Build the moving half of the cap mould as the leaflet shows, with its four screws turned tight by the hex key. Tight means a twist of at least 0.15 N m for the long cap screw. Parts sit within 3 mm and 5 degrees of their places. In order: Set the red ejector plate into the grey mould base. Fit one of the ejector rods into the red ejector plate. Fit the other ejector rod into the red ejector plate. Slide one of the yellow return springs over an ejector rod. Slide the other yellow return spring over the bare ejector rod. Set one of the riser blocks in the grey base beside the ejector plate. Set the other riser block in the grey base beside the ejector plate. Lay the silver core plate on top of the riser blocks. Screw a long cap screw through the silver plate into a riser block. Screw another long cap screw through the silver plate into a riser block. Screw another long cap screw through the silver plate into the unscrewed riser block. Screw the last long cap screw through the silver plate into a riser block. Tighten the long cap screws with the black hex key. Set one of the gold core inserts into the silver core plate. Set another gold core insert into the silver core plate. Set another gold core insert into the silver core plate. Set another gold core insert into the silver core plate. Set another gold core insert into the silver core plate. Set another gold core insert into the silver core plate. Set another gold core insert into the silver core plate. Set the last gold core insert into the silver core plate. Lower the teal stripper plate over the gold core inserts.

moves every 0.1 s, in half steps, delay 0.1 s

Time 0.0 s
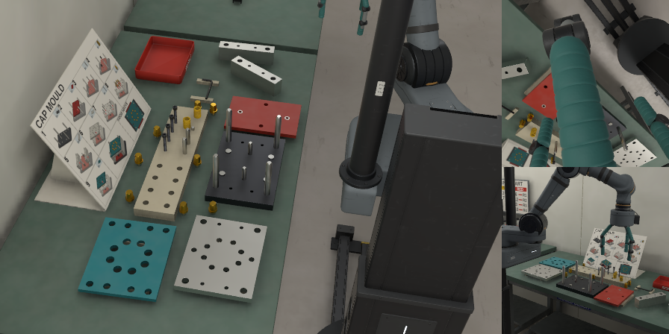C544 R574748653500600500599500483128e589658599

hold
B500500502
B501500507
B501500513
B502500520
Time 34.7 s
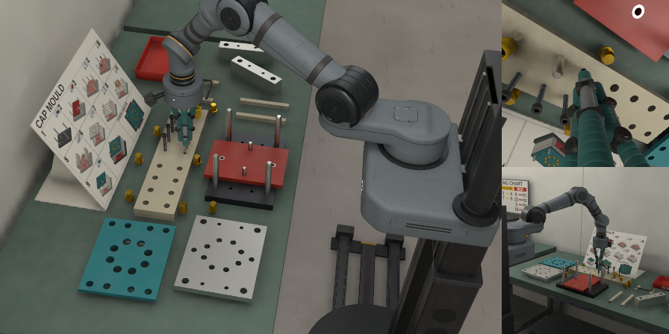C544 R466803593500600500591501459010e502687567

R590478478
R598494478
R591502479
R558514486
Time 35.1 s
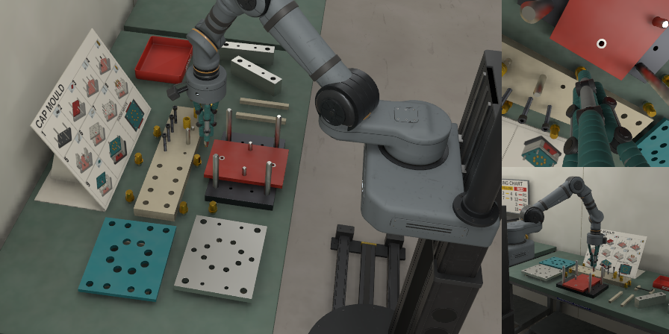C544 R485798588499600501591501459010e511676566

R524524492
R506520497
hold
R500500500
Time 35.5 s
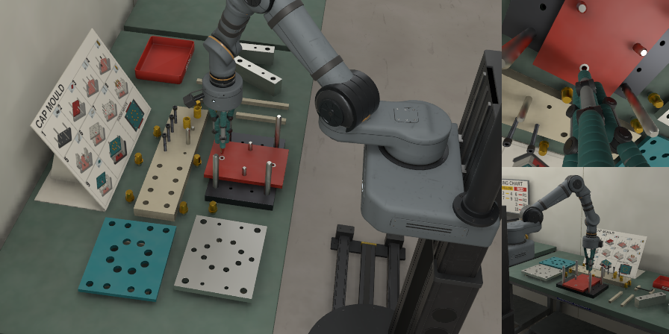C544 R490802587501600500591500459010e511677567

hold
R500502500
R499510499499500501500
R498516496
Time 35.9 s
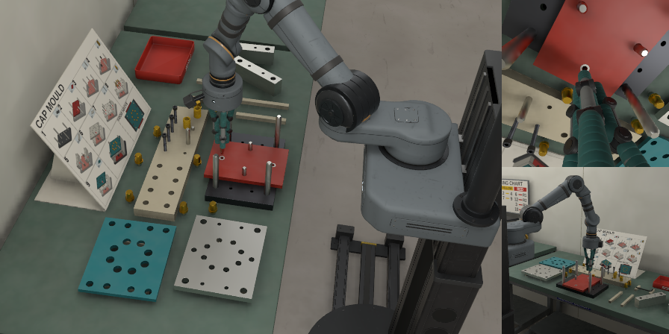C544 R490802587500600500591500459010e511678567

R500518497500500503500
R499518499
R500518500
R497520500
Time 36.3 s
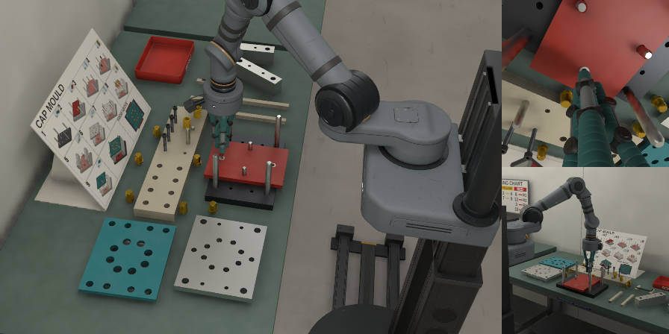C544 R490806586499600500591501458010e510681568

R499520501
R500518500
R500522500
R499524499
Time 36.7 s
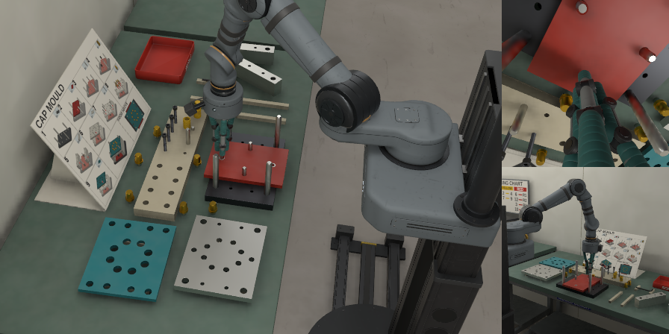C544 R490808586499600500591501458010e509682569

R499526499
R499524499
R499518499
R500508500
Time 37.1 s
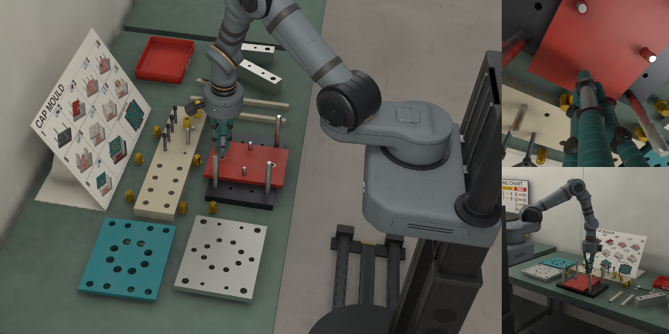C544 R490808586499600500591501458010e509682569

R500500500
R500492500
R500490500
hold
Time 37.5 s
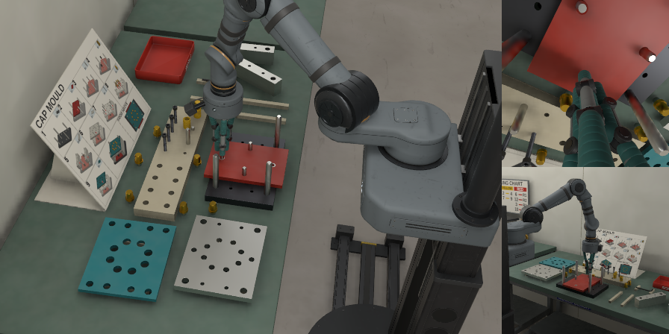C544 R490807586499600500591501458010e510681568

hold
hold
R499498499
R499502499
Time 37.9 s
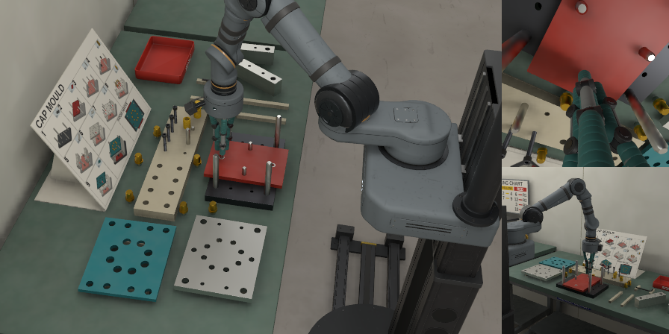C544 R490807586499600500591501458010e509681568

R499504499
R500504500500500500514
R500502500
R500502500499500501500
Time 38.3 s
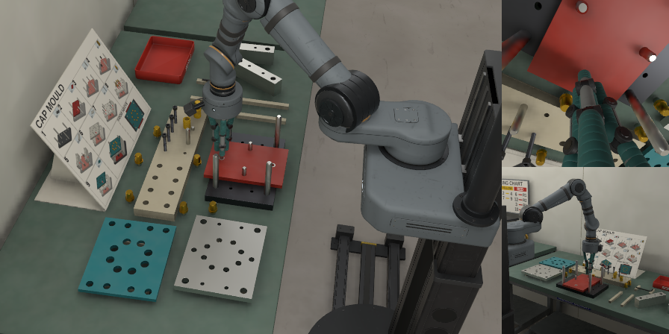C544 R490808586499600500591501458017e509682568

hold
R500498500
R500488500
R500476500
